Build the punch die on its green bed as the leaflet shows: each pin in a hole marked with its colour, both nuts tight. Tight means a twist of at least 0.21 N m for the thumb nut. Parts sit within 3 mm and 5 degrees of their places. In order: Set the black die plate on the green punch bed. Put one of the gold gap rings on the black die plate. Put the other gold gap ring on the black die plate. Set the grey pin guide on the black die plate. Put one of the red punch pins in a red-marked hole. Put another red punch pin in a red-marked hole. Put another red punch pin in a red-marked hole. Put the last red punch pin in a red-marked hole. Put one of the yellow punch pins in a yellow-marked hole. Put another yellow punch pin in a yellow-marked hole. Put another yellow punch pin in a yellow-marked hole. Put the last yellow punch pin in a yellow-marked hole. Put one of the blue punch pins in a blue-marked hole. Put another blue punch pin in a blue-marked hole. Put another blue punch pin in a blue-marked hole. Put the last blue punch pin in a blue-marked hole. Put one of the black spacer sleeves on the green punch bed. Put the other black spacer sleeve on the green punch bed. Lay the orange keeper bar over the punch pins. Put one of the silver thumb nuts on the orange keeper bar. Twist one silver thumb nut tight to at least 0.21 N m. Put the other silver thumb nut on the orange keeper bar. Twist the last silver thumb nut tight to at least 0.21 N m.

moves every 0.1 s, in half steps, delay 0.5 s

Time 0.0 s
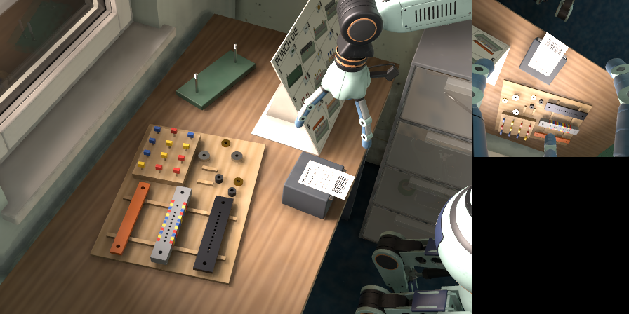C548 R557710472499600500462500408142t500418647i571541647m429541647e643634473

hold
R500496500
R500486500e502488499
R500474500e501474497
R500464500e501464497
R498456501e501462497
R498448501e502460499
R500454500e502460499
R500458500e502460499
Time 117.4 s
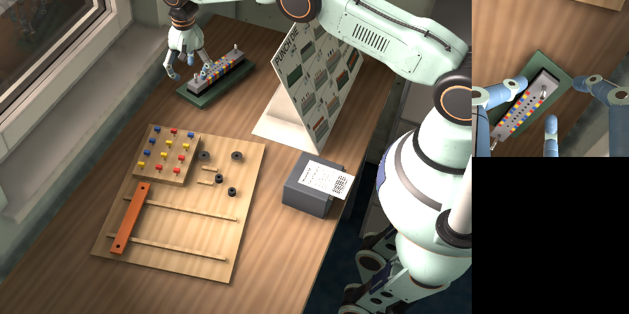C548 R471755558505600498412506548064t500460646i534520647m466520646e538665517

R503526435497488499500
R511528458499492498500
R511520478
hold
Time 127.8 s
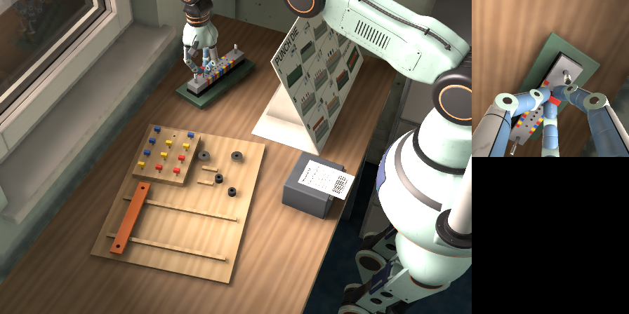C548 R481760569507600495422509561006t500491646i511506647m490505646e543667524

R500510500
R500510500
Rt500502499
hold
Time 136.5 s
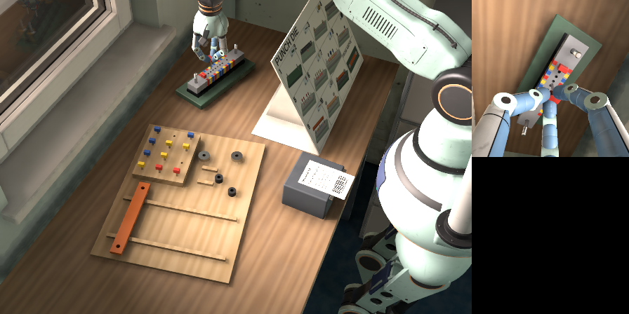C548 R486754574500600499423501564005t500491645i511506646m491504646e548655526

Rt499502500i492498497m509497496
hold
Rt499502499
Rt499502499
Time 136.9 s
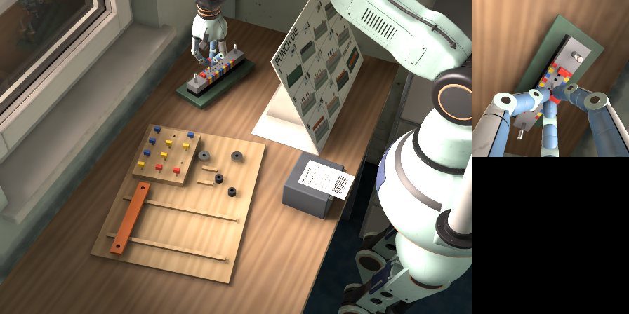C548 R486756574500600500421501561005t500491645i511506646m491504646e547657526

Ri492498496
R502504499t499502499
R504508498498500501500t499502499
R502510499t499502499m508498496
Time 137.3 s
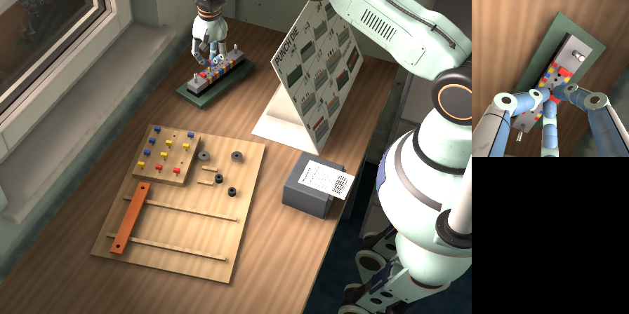C548 R486758575500600500421500561006t500491646i511506646m491504646e547658526

R502510499t499502499
R502510499t499502499
R502510499t499502499
R500510500t499502499
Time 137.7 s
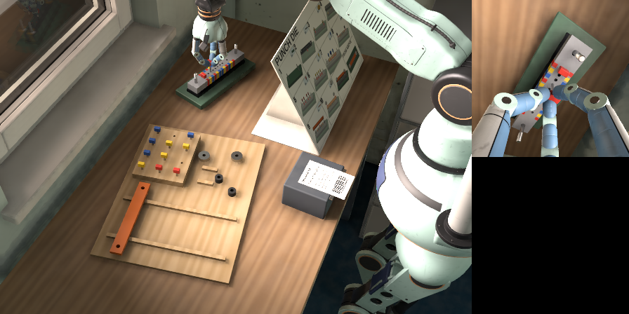C548 R486758575500600500421500561005t500491646i511506647m491504647e547658526

R500510500t499502499
Rt499502499
Rt499502499
Rt499502499
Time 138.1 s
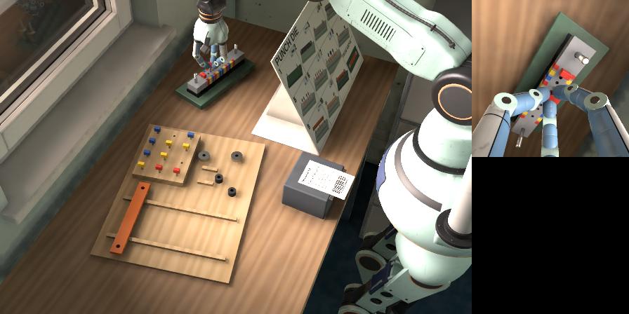C548 R486760574500600499421500561005t500491646i511506646m491504647e547658526

Rt499502499
Ri494499497m506498497
Rt500501500i498500499m502499499
Rt500499500i501500500m499501500
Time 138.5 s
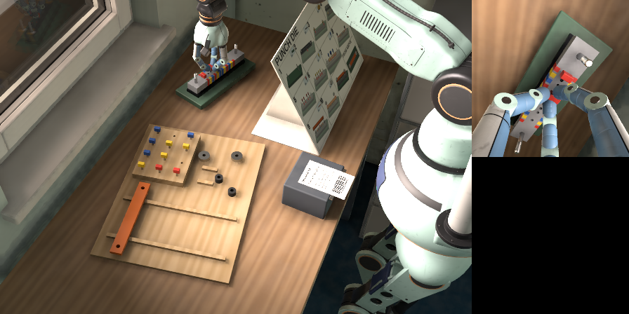C548 R486762574500600499421501561005t500491646i511506646m491504647e546660527

Rt500496500i503501500m497502500
Rt500494500i504502500m496503500
Rt500493500i505503500m494504500
Ri502502500m496503500
Rm498502500
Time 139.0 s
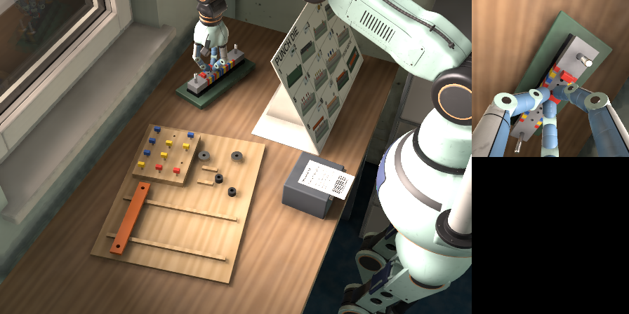C548 R486762574500600499421501561006t500490646i512506646m490504647e547660527

R499496498
R498476496
R497456486500498500500
R491458450500494500500t500500501
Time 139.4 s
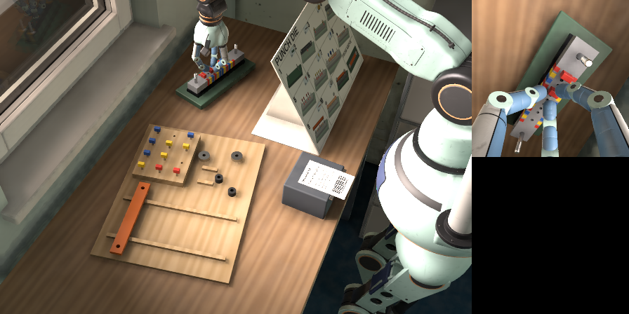C548 R486762574500600499421501561016t500485646i515508646m486507647e547659527

R483474414500490500500
R477488390500486500500
R477494381500484500500
R478498380500484500500
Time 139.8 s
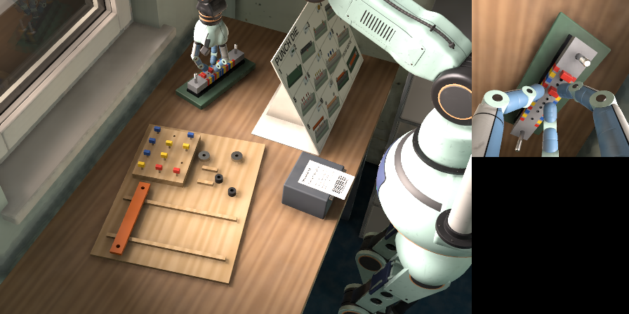C548 R486761574500600499421501561020t500482646i516509647m484509647e547658526

R477502381500482500500
R478504383500480500500
R478506383499480498500
R476508379499480498500
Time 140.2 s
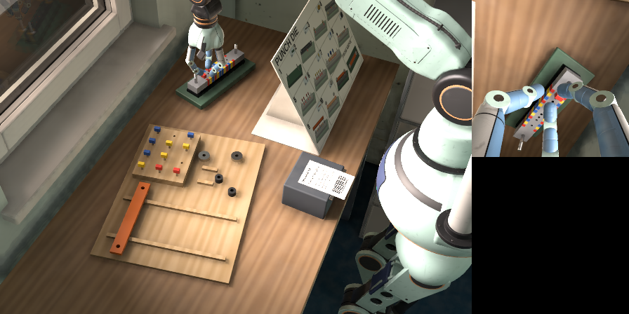C548 R483753558499600499417500555020t500482647i516509647m484509647e546647517

R478512383500482500500
R477514381498482501500
R478518387498484501500
R479522398500486500500
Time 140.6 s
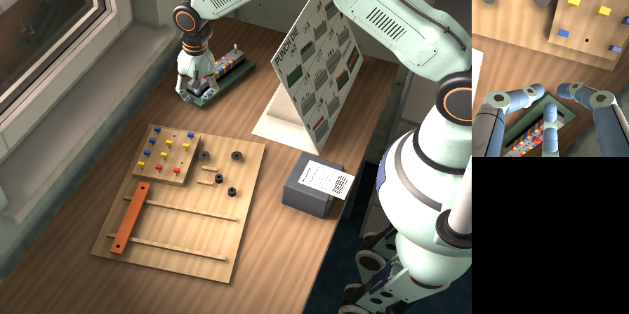C548 R478754532499600500410499544020t500482647i516509647m484509647e542640504

R484524415500488500500
R488524440
R493524463498496501500
R497516481
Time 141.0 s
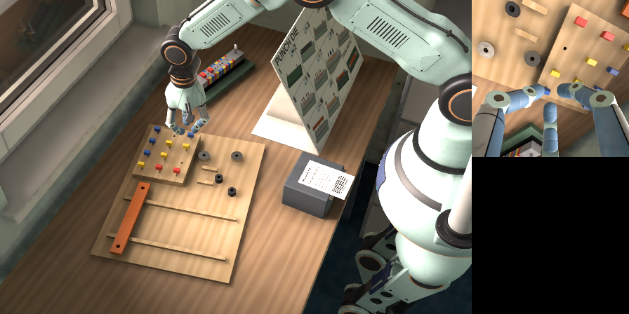C548 R473756506500600500405500530020t500482647i516509647m484509647e539638491

hold
hold
hold
hold
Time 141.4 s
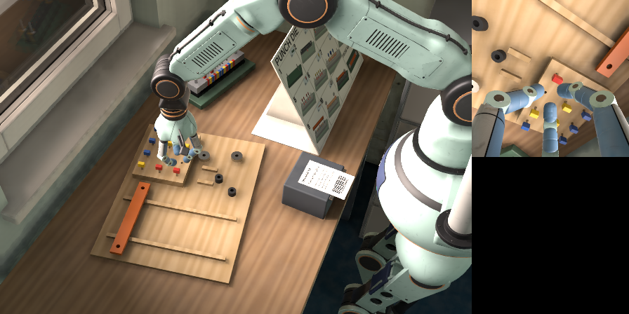C548 R470761487500600501403500522020t500482647i516509647m484509647e535642481

R501510502
R501518502
R501520502
R500518500
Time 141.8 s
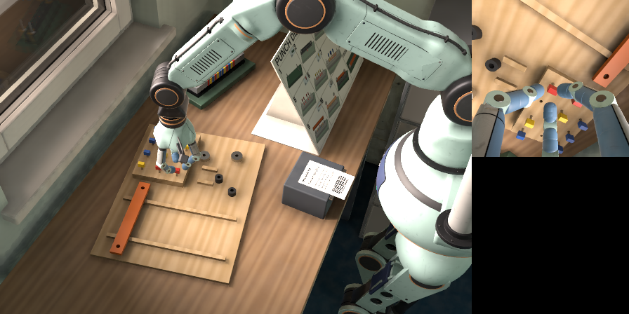C548 R469763485500600500402500521020t500482647i516509647m484509647e534643480

R500514500
R500510500
hold
hold
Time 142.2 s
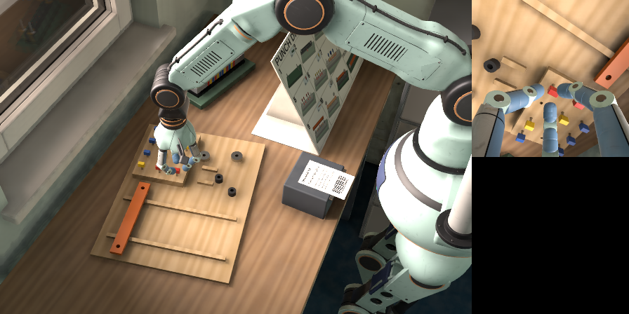C548 R469765485499600500402499521020t500482647i516509647m484509647e534644480

hold
Rt500506500i496498500m505498500
hold
Rt500506500i496498500m505497500
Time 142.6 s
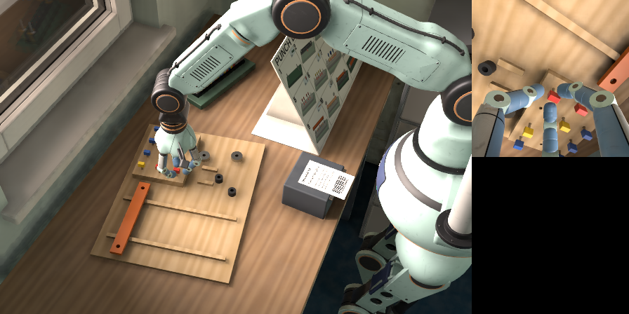C548 R469768485500600500402500521020t500482647i516509647m484509647e533646480

Rt500506500i496497500m505497500
Rt500506500i496497500m505497500
Rt500506500i499500500m501500500
Rt500503498i495498497m505497497
Rt500504496i491496495m509495494
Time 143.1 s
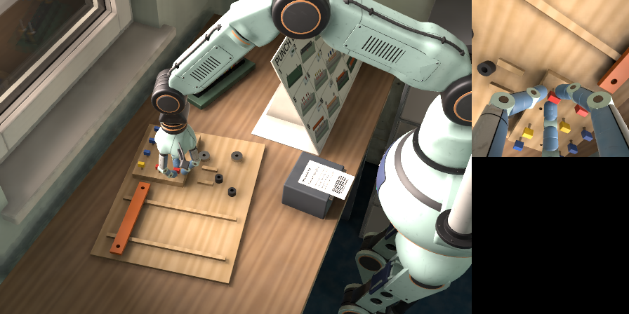C548 R469768485499600500402499521012t500487647i513508647m488507647e533646480

Ri491495495
Ri492496496
Ri492497496m508497496
R500490500m508498496
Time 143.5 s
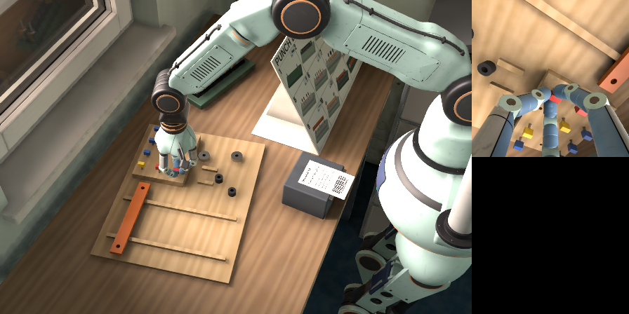C548 R469768485499600500402499521006t500493648i512507648m489506648e533646480

R500472500
R504454516500502500500
R510444544499506498500
R518448575499508498500
